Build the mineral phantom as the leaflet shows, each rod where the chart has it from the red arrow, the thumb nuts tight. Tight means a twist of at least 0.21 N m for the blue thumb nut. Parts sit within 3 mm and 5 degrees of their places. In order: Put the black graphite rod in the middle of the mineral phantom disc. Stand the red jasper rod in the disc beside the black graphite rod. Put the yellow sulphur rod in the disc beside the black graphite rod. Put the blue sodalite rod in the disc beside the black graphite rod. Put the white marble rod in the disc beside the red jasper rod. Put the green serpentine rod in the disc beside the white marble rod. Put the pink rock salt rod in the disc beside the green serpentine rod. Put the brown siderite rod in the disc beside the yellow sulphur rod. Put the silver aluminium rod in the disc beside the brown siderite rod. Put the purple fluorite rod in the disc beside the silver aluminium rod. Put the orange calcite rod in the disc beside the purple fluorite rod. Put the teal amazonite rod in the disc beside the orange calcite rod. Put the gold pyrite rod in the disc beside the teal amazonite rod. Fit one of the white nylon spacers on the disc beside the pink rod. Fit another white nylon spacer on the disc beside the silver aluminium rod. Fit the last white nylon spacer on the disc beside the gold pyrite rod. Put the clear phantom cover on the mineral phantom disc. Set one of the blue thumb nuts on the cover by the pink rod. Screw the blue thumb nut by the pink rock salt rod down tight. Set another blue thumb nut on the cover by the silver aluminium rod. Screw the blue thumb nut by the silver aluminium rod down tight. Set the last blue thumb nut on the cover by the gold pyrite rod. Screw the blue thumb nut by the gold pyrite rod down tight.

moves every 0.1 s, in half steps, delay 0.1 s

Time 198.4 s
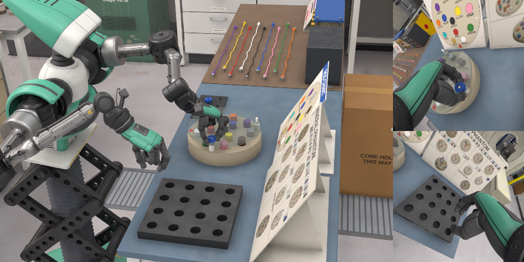C531 R460713564500600500598500480031t515524624i523570625m506570625r490540566l478539559e361695542 L502735629501600499415500448022t514472625i524436626m507434627r490460566l479461560e466685702

Lt503484494i498507497m499509495
Lt502486496m500508497r500500497l501499497
L499498502502518500500t501482494i499511497m500511496r500500497l501500497
L500496502502560500500t501480494i499512497m500512496e512490553
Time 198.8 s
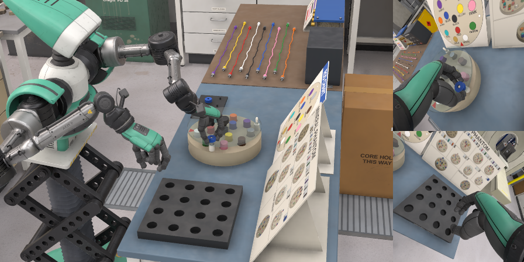C531 R460713564500600500598500480031t515524624i523570625m506570625r490540566l478539559e361695542 L502735629500600499415500447020t516470624i524435625m506435625r490460563l479460556e466686700

L500496502500600500500r500500497l500500498
L499496502498618500500t500480494m500511496r500500497l500500498e515494609
L498498500498620500500t500481494i498509497m500509496l500500498
L498498500500622500500t500483495i498508498m500508497r500499497l500499498
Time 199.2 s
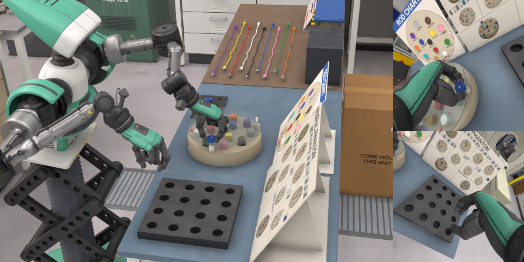C531 R460713564500600500598500480031t515524624i523570625m506570625r490540566l478539559e361695542 L502735630500600500401500510019t516470624i525437625m506435625r490460559l479460553e468685715

L500498500500620500500t500485496i498507498
L500498500498614500500t500486496m500508497e499532558
L500498500498608500500t500487496r499499499l500499499
L500498500498606500500i499506498m500507497
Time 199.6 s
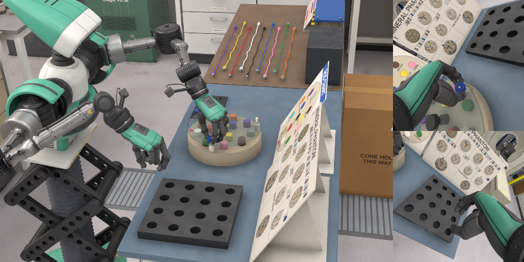C531 R460713564500600500598500480031t515524624i523570625m506570625r490540566l478539559e361695542 L502735630500600501438499579020t515471624i524436626m507435626r490459557l479459552e469690731

L500498500499606502500t500488496r500499499l500499499
L502498500499608502500r500498499
L500498498498612500500t500487496
L500498498498614500500t500485496i499507498
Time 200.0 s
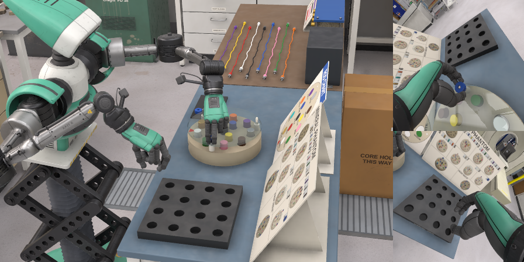C531 R460713564500600500598500480031t515524624i523570625m506570625r490540566l478539559e361695542 L502735630499600501507499600020t515471624i524437625m507436625r490458556l478458551e470698729

L500498498500614500500t500483495m499508497e493494381
L500498498500594500500t500490498i499504499m500504499
L498496499500552500500t500499500i500501500m500501500
L498498499502496500500t500501500i500499500m500499500
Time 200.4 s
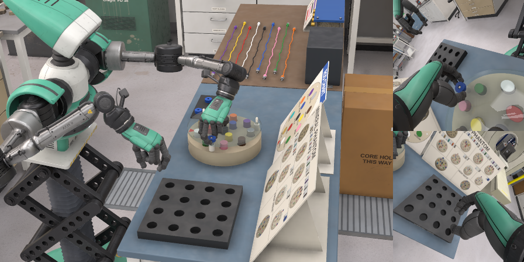C531 R460713564500600500598500480031t515524624i523570625m506570625r490540566l478539559e361695542 L502735630499600500569501573021t516472624i524437625m506436625r490457556l478458551e469699709

L500498500501442498500t499501500i500498500m500498500
L500500502501406498500t499501499i500497500m500497500e511506610
L499500502500390500500t499501499i500497500m500496500
L498498500500386500500t500503500i500496500m500496500
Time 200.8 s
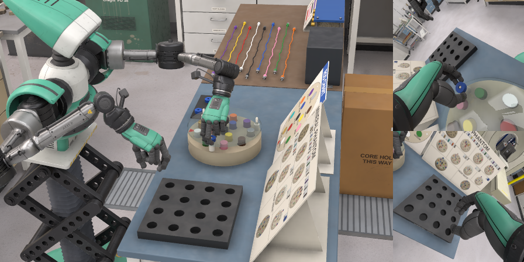C531 R460713564500600500598500480031t515524624i523570625m506570625r490540566l478539559e361695542 L502735630500600501534499594026t515475624i524434625m506434625r490457556l478458551e470700718

L498500500498388500500t500502500i500496500m500497500r500501502l500501501e495462573
L498500500498392499500r500503504l501502505
L498500500500394498500m500499500r500501505l500501504
L500500500500396500500r500501503l501502504e500478490
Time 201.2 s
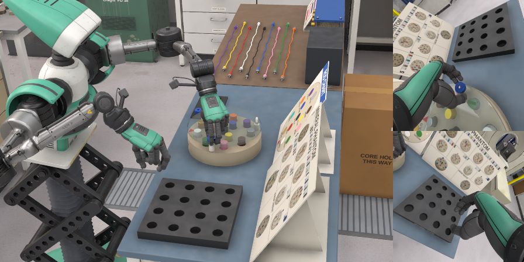C531 R460713564500600500598500480031t515524624i523570625m506570625r490540566l478539559e361695542 L502735630500600500460500592032t515477624i524430625m506430625r490459559l478460553e469693732

L500498498500392500500r500499504l500501504
L500500498500384500500l501501504
L500498498501380498500r500499503
L502500500501378498500r500500502e495478400
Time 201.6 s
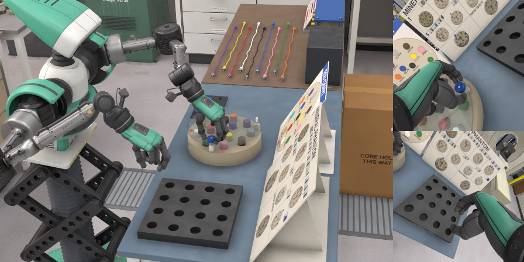C531 R460713564500600500598500480031t515524624i523570625m506570625r490540566l478539559e361695542 L502735630499600499408500539032t515477624i524430625m506430625r490458563l479461558e469689727

L500500500502378500500t500496500i500505500m500505500r500501503l500500501e487474390
L500500500502378500500
Li500505500m500505500r500501501
L498500500504516501500t500497500i500505500m500505500
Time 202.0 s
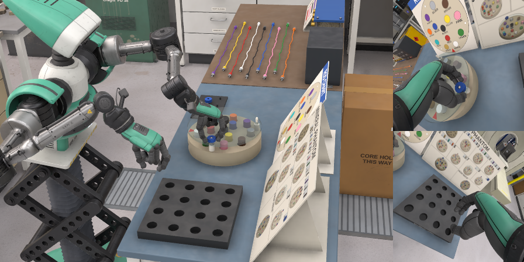C531 R460713564500600500598500480031t515524624i523570625m506570625r490540566l478539559e361695542 L502735629500600498409500460025t515474624i524434625m506433625r490459566l479461559e467685707

L500498502502588501500t500497501m500501500e513494581
L499496504500618500500
L497498503500622500500t501491498i499504499m500505498r500500499l500500499
L498498500500622500500t501482494i498509497m499510496r500500497l501500497e503520594
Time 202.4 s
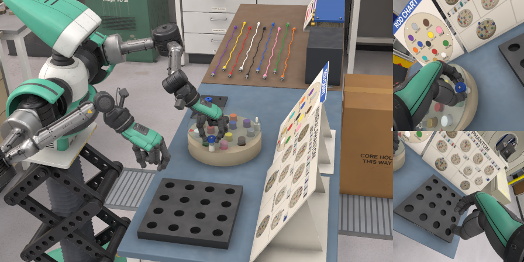C531 R460713564500600500598500480031t515524624i523570625m506570625r490540566l478539559e361695542 L502735630500600500401500514023t516473625i525436626m506434626r490460566l479461559e468685716

L498498499500618500500t501482493i498511496m499511495
L498498500498612500500t500484495i498511497m500511497r500500497l501499497
L498498500498608500500t500486496m500509497r500500497l501499497
L500498500498606500500t500485496
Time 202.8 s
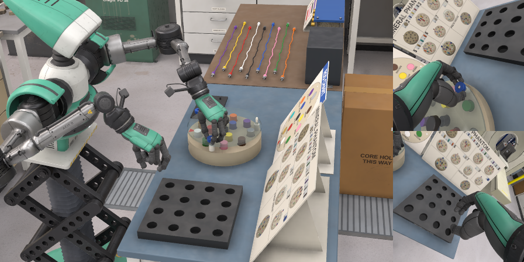C531 R460713564500600500598500480031t515524624i523570625m506570625r490540566l478539559e361695542 L502735630500600501441499581020t515471624i524437626m506436625r490460563l479461556e469690731

L500498500499606502500t500486496i499509497r500500497l500500498
L500498502499610502500t500487497i499508498m500507498r500500497l500500498
L500498502499614502500t500488497i499507498m500506498l500500498e505524425
L500498500500614500500t500489497i499506498r500499497l500499498
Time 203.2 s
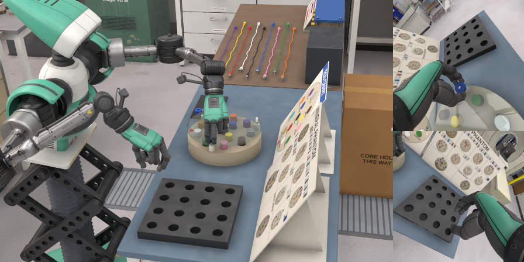C531 R460713564500600500598500480031t515524624i523570625m506570625r490540566l478539559e361695542 L502735630500600500511500599020t515472624i524438626m506436626r490460559l479460553e470699728

L500500500500612500500t500491497i499506498m500505498
L498500500500584500500t500495499i499503499m500503499r500500499
L498500500500542500500t499500500i499500500m500499500r500501501l500501501
L500500500502484500500t499500500i500499500
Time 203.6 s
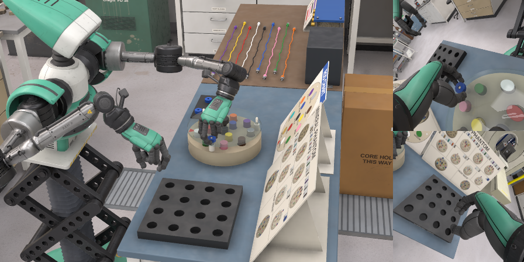C531 R460713564500600500598500480031t515524624i523570625m506570625r490540566l478539559e361695542 L502735630500600499569501572021t516473624i524437626m506436626r491459557l479459552e469699708

L500500502502430500500t499500500i500498500m500497500r500500501e512504586
L500500502502396500500t500501500i500497500m500497500
L499498502500386500500t500503500i500496500m500496500
L498500500498386500500t500505500i500493500m500495500r500500503l500500503
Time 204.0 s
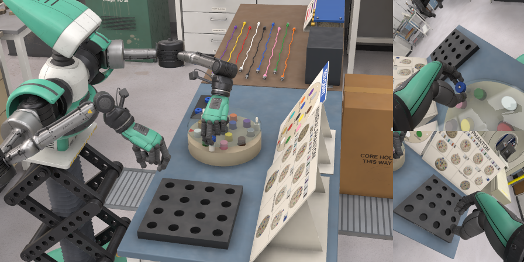C531 R460713564500600500598500480031t515524624i523570625m506570625r490540566l478539559e361695542 L502735630500600501528499596026t515474625i524434626m506433626r491460558l478460553e470699719

L498498499498390499500t500502500i500495500m500497500r500500504e493458565
L498498499498394499500r500501504
L498498500500396500500l500500502e496460509
L500500500500394500500i500501500r500500502e501484485
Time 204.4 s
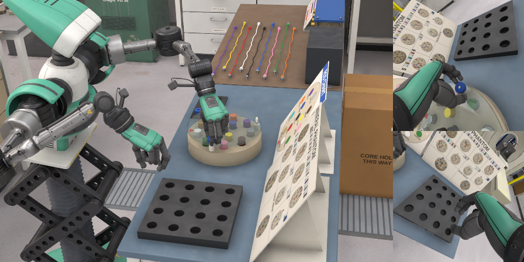C531 R460713564500600500598500480031t515524624i523570625m506570625r490540566l478539559e361695542 L502735630500600500455500590033t515477625i524429626m506430626r491460562l478461556e469693733

L501500498500388500500r500500502l500500502
L501498498500382498500
L500498498502380500500r499500502l501500503e498472414
L500498500502378500500t500497500i500503500m500502500e492470395
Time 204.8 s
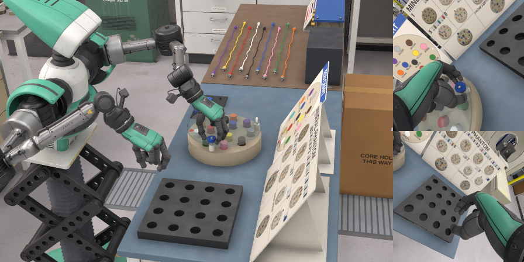C531 R460713564500600500598500480031t515524624i523570625m506570625r490540566l478539559e361695542 L502735630500600499406500533032t515477625i524430626m506430626r491460564l478461558e469689726

L500498500502378500500t500494500i500506500m500506500e484474389
L500498500502380500500i500507500
L498500500504414499500t500494500i500506500m500506500
Lt501495499i499503499m500502499
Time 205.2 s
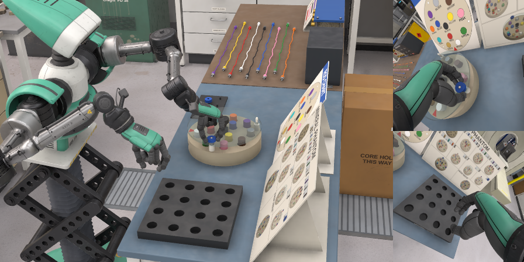C531 R460713564500600500598500480031t515524624i523570625m506570625r490540566l478539559e361695542 L502735629501600498411500454023t514473625i524435626m506434626r490460566l479461560e467685706

L497500503502490501500t502488497i499505498m500506497r500499498l500500498
Lt503484495i498507497m500507496r500500497
Lt502486496l501500497
L500498500500518500500t501485496i498509498m500508498r500500497
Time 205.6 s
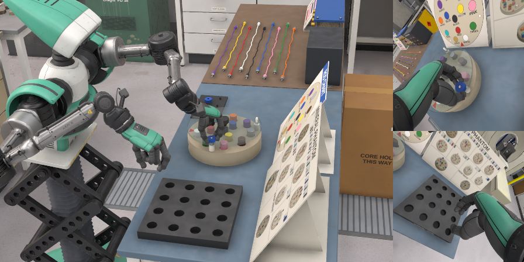C531 R460713564500600500598500480031t515524624i523570625m506570625r490540566l478539559e361695542 L502735629500600499415500447020t516470624i524436625m506435625r490460564l479461558e466686701

L500498500500560500500t501484495i499510497m500508497r500500497l501499498
L500498502500600500500l500500498e518488592
L500498502500618500500t501485495m500508497r500500497l500500498
L500498500500620500500t500485496i498508498l500500498
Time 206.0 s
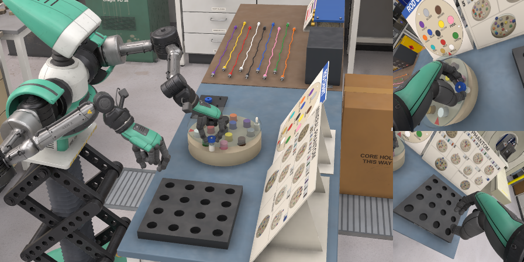C531 R460713564500600500598500480031t515524624i523570625m506570625r490540566l478539559e361695542 L502735630500600500401500490020t516471624i524437625m506436625r490460561l479460555e468685710

L500498500500622500500t500486496m500507498r500499497l500499498e504522598
L498500500498620500500l500499498
L498498500498614500500m500506498r500499498l500499498
L498500500499608502500i499508498r500499498l500499498
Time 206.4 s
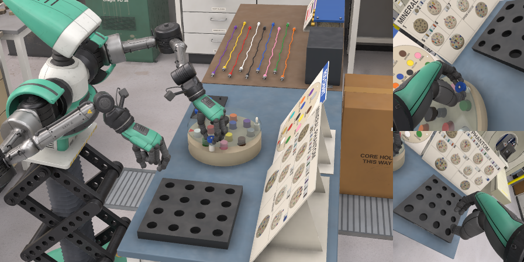C531 R460713564500600500598500480031t515524624i523570625m506570625r490540566l478539559e361695542 L502735630500600501425500566020t515471624i524436626m506436625r490460558l478459553e469688729

L500500498499606502500t500487497r500499499
L500500498499606502500t500488497i499507498r500499499e504538483
L500500500498608500500m500506498r500498499
L500500500498612500500t500488497i499505498m500505498
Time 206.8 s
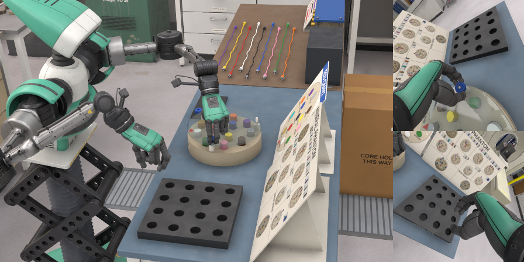C531 R460713564500600500598500480031t515524624i523570625m506570625r490540566l478539559e361695542 L502735630500600501488499599020t515471625i524437626m506436625r490458556l478458551e469696731

L500500500498614500500t500489497
L500500500500614500500
L498498499500592500500t500494498i500503499m500502499
L498498499500552500500t500499500i500501500m500501500
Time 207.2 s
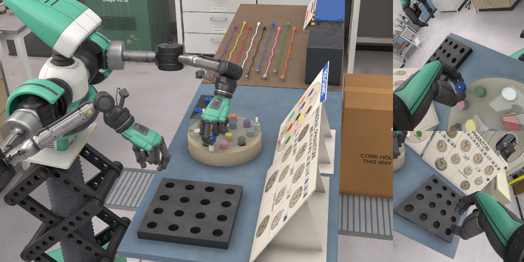C531 R460713564500600500598500480031t515524624i523570625m506570625r490540566l478539559e361695542 L502735630499600500560501580020t515472624i524436625m506436625r490457556l478458551e469700714

L498500500502496500500t500501500i500499500m500499500e501494506
L500500500501442498500i500498500m500498500e511502575
L500500502501404498500t499500500i500497500m500497500
L499500502500386500500t500501500i500497500m500496500
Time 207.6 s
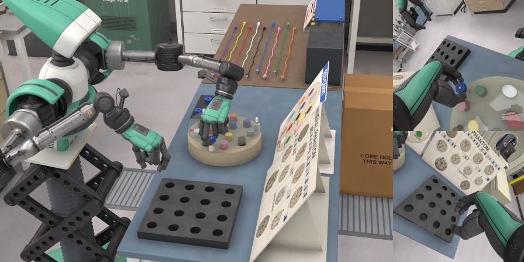C531 R460713564500600500598500480031t515524624i523570625m506570625r490540566l478539559e361695542 L502735629500600500551500586025t514475625i524435625m506435625r490457556l478458551e469699712

L497500503500384500500t501504499i500495500m500495500r500501502l500501501e498478597
L498498500500388498500t501503499r500502506l501502505
L500496498498394499500t500502500r500501505l500501504
L500498498498398499500r500501503l500501503
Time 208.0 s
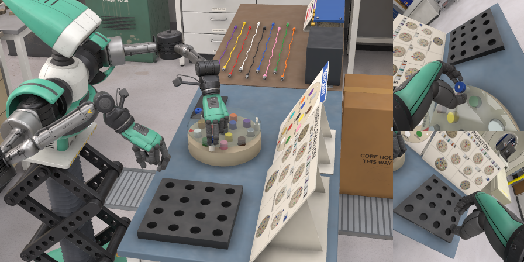C531 R460713564500600500598500480031t515524624i523570625m506570625r490540566l478539559e361695542 L502735630500600501476499597032t515477624i524430625m506430625r490459559l478460554e469696731

L500498500500398498500r500502503l500500502e500476490
L500500500500394500500t500499500r500502504
L500500500500386500500t500498500i500501500m500501500r500500505l501501504
L500498498501382498500t500494500i500504500m500505500
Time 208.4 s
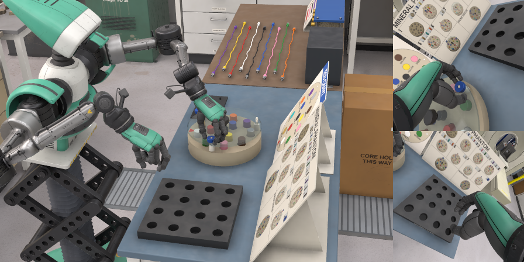C531 R460713564500600500598500480031t515524624i523570625m506570625r490540566l478539559e361695542 L501735630499600499418499558033t515477625i524430625m506430625r490461564l478460556e469690730

L501498498501384498500e496476404
L500496498501446498500t500495500i499504500m500505500
L500498500502534500500t500495500i499505500m500499500
L501500504502596500500t500497499i500501500m500502499
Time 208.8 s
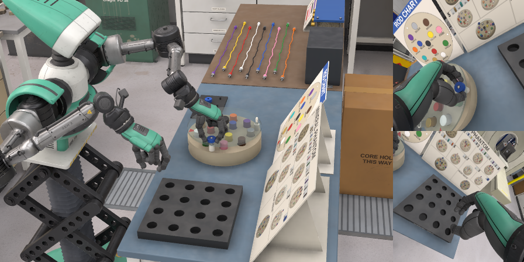C531 R460713564500600500598500480031t515524624i523570625m506570625r490540566l478539559e361695542 L502735629500600499400500507023t515472625i524434625m506433626r490460566l479461559e469686717

L501500504500616500500t501487496i499505498m500507497r500500498l500499499
L501500504500616500500t501478492i499508497m500512496r500500497l501500497e499528564
L500500500500612500500t501478492i498510497m500512496
L501498498498610500500i499511497m500512496r500500497l501500497
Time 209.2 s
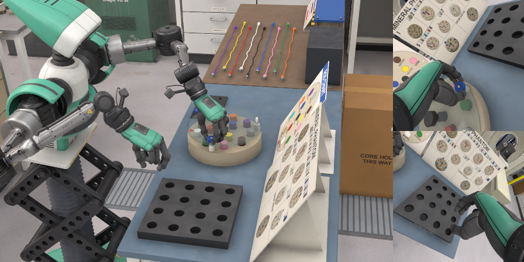C531 R460713564500600500598500480031t515524624i523570625m506570625r490540566l478539559e361695542 L501735630499600501433499574020t516469624i524435625m506434625r491460564l479461558e469691730

L501498498498608500500r500500497l500500497
L500498498498610500500i499509497
L500498498498614500500t500479493i498508498m500509497r499500497l500500498
L500498498498616500500t500480494r499500497l500499498e503514409
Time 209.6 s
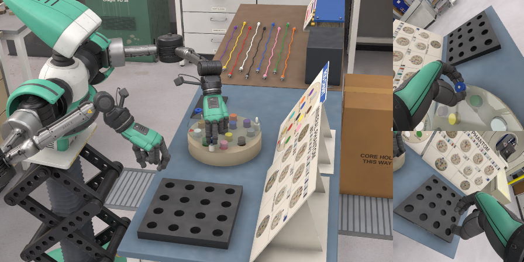C531 R460713564500600500598500480031t515524624i523570625m506570625r490540566l478539559e361695542 L502735630500600501501499600019t516470624i524436625m506435625r491460561l479461554e470699730

L500498498498616500500t499481494i499507498
L499498496500602500500t499487496i499505498m500506498r500500499
L497500497500562502500t500497499i500501499m500502499r500500501l500501501
L497498497502510501500t500501500i500499500m500499500
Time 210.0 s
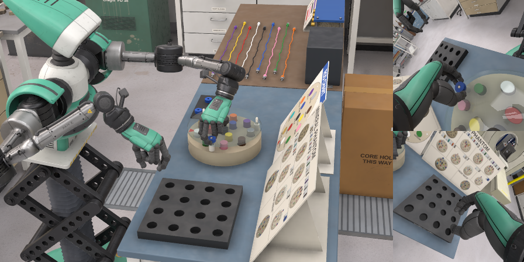C531 R460713564500600500598500480031t515524624i523570625m506570625r490540566l478539559e361695542 L502735630500600500568500574020t516471624i524436625m507435625r490460559l479460553e469700710

L500498498502450500500t499501500i500498500m500498500e510506561
L500498500502408500500t499501500i500498500m500497500
L499500502500388500500t499500499i500497500m500497500
L496498501498386500500t500502499i500496500m500497500e499482599
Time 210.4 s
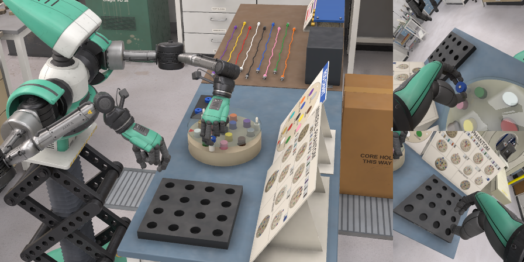C531 R460713564500600500598500480031t515524624i523570625m506570625r490540566l478539559e361695542 L502735630500600501536499593026t516474625i524434625m506433625r490460560l478461554e470700717

L496498499498388500500i500498500
L496496499498392500500t500503500r500500501l501500501
L498500499498394500500i500499500m500499500r500500502l501500502
L500498500500394498500r500499503e500482492
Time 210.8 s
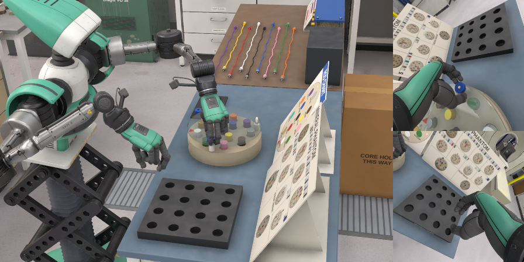C531 R460713564500600500598500480031t515524624i523570625m506570625r490540566l478539559e361695542 L501735630499600500462500592030t516476624i524431625m507431625r490460560l479461554e469695732

L502500500500392500500r500500504l500500502
L500498500500386500500t499500500r500499503l500500502
L500498498500380500500r500500502e501470418
L500498498502378500500r500500502l500500502e495466400
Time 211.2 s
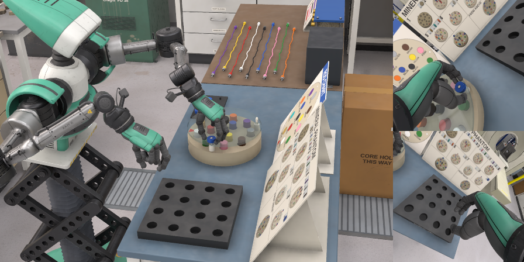C531 R460713564500600500598500480031t515524624i523570625m506570625r490540566l478539559e361695542 L502735630499600499409500541032t515477624i524430625m507430625r490459564l479461557e469692728

L500498500504378499500t500496500i500503500m500505500l500500502e488472388
L500500500504378499500t500490500i500509500m500510500l500500502
L498500500504398499500t500489500i500510500m500510500
L496500501502442500500t500496501i500503501m500501500
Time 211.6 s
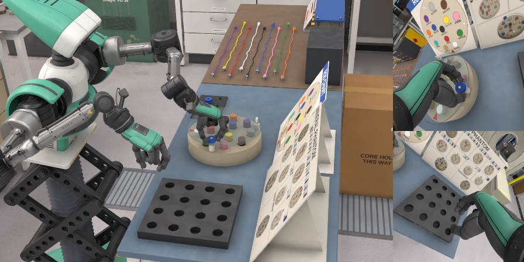C531 R460713564500600500598500480031t515524624i523570625m506570625r490540566l478539559e361695542 L502735629501600499408500461022t514472624i524435625m507435626r490460566l478461559e468687708

Lt502492497i499500499m499505497r500500499l501500499
Lt504481493i498505497m499510494r500500497l501500497
Lt504478491i498509496m499513494
L498500500502502501500t502484495i499507498m500510496r500500497l501500497
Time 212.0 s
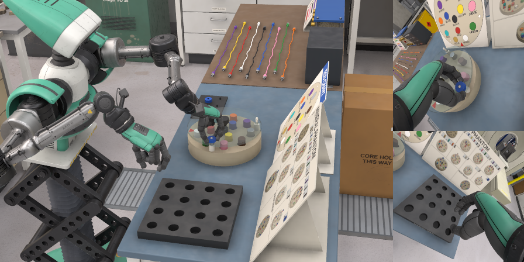C531 R460713564500600500598500480031t515524624i523570625m506570625r490540566l478539559e361695542 L502735629501600499415500447020t516470624i524435625m506435625r490460564l479461558e466688701

L500498500500520502500t501482494i499510497m500511496r500500497l501499497e504490516
L500498502500542500500
L500498502500558500500r500500497l500500498
L500498500500560500500i498509498r500500497l500500498
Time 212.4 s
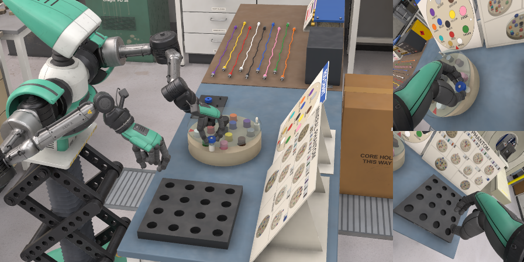C531 R460713564500600500598500480031t515524624i523570625m506570625r490540566l478539559e361695542 L502735630501600500407500463019t516470624i524435625m506436625r490460561l480460554e467687704

L500500500500560500500t501479493i498510497m499512495
L500500500498560500500t500482494i498509498m499511496r500499497l500499498e507498556
L500498500498562500500
L500498500500560500500l500499499
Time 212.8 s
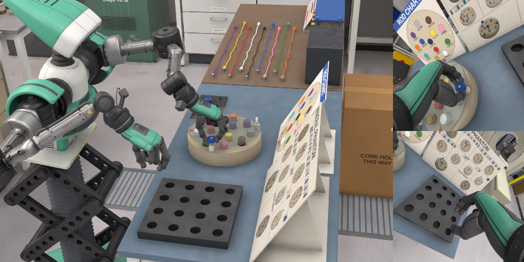C531 R460713564500600500598500480031t515524624i523570625m506570625r490540566l478539559e361695542 L502735630500600500400500505019t516470624i523435625m506436625r490459558l479460552e469687715

L500500500500560500500
L500500500500560500500r499499499l500499499
L500500500498560500500
L500498500498560500500e498510537
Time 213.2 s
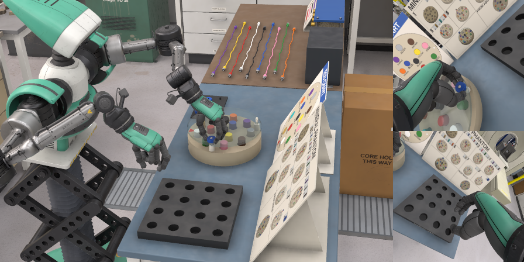C531 R460713564500600500598500480031t515524624i523570625m506570625r490540566l478539559e361695542 L502735630500600500411500545019t516470624i523436625m505436625r490459556l478459551e469689725

L500500500500562500500t499482494r500498499
L500500498500562500500
L500500498500560500500
L500498498500560500500
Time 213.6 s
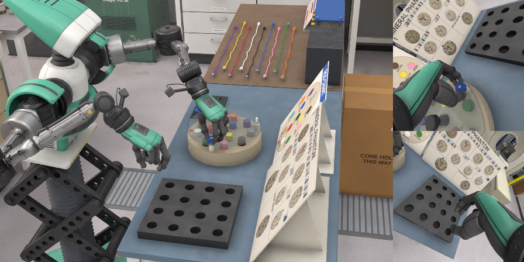C531 R460713564500600500598500480031t515524624i523570625m506570625r490540566l478539559e361695542 L502735630500600500437500577019t516471624i523436625m505437625r490457556l478459550e469692732

L500498498500562500500t498478493i499510497
L500500498500562500500t498475491i499512496m501512495
L498500499500562500500t498472489i499513495
L498500499500562500500t497472489e503516477
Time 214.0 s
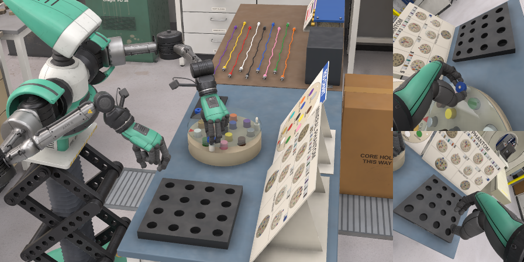C531 R460713564500600500598500480031t515524624i523570625m506570625r490540566l478539559e361695542 L502735630500600500473500596019t517471624i523436625m506438625r490457555l478459550e469696732

L498500499500562500500
L496498499500560500500i498512496
L496500499500548500500
L496500499500536502500t493473489
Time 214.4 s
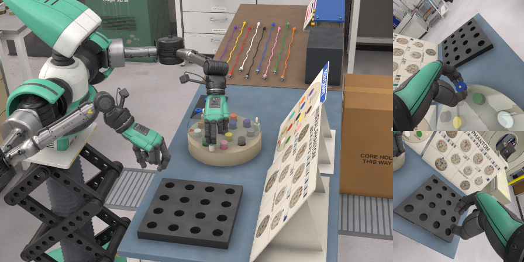C531 R460713564500600500598500480031t515524624i523570625m506570625r490540566l478539559e361695542 L502735630500600499513501599019t520471624i523436625m506438625r490457555l478459550e470700727

L496500499500526500500
L496500499500522500500
L498500499502520500500t490473489
L498500499502522500500
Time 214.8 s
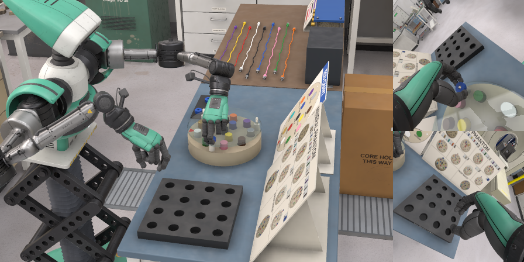C531 R460713564500600500598500480031t515524624i523570625m506570625r490540566l478539559e361695542 L502735630500600499529501596018t521470624i523437624m506438625r490457555l478459550e470701723

L500500500500496500500
Lt489472489
hold
Lt489472489i499511497
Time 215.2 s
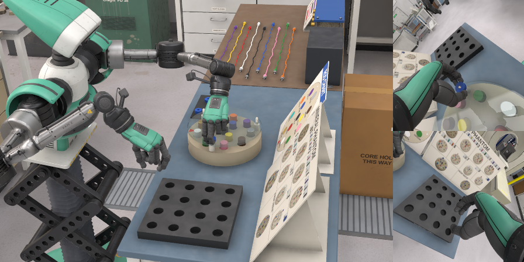C531 R460713564500600500598500480031t515524624i523570625m506570625r490540566l478539559e361695542 L502735630499600499529501596019t519471624i523437624m506437625r490457555l478459550e470701722

L500500498
Lt496482494i500507498m500508497
L498500499500500500500t503496499i499502499m500502499
Lt505501500i499500500m500499500
Lt504501500i499499500m500498500
